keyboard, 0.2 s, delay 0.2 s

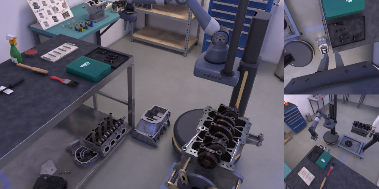R -93 795 1840, -13 99 3, -89 -13 44, 22. Base. Camera 1864, 1 60 80, 100 -2 0

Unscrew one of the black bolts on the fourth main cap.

> d12 r6 s6 k1 e16 l3
